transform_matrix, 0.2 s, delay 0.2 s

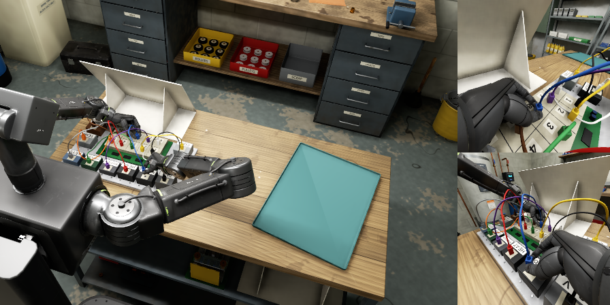R 450 -49 87, -28 61 -74, 91 42 0, 1, tips 13 30 104, 13 49 106, 6 38 53, -9 36 47, -18 35 43. L 625 74 51, -37 -64 -68, -88 47 4, 0, tips 13 -31 104, 14 -49 105, 6 -38 53, -9 -36 47, -18 -35 43. Base. Camera -358 -559 1214, 65 17 -74, 30 -95 5
right matrix: -0.314 0.906 -0.284 0.450 0.672 0.423 0.608 -0.049 0.671 0.000 -0.741 0.087; gripper: 0.001; thumb: 0.013 0.030 0.104; index: 0.013 0.049 0.106; middle: 0.006 0.038 0.053; ring: -0.009 0.036 0.047; little: -0.018 0.035 0.043
left matrix: -0.291 -0.882 -0.369 0.625 -0.612 0.469 -0.637 0.074 0.735 0.041 -0.677 0.051; gripper: 0.000; thumb: 0.013 -0.031 0.104; index: 0.014 -0.049 0.105; middle: 0.006 -0.038 0.053; ring: -0.009 -0.036 0.047; little: -0.018 -0.035 0.043
base: 0.000 0.000 0.000

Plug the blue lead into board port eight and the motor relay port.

right matrix: -0.313 0.906 -0.285 0.451 0.672 0.423 0.608 -0.049 0.671 -0.001 -0.741 0.087; gripper: 0.000; thumb: 0.014 0.042 0.100; index: 0.015 0.037 0.101
left matrix: -0.290 -0.880 -0.376 0.623 -0.611 0.472 -0.635 0.074 0.736 0.046 -0.675 0.043; thumb: 0.016 -0.054 0.094; index: 0.018 -0.026 0.094; ring: -0.009 -0.037 0.047; little: -0.018 -0.036 0.043
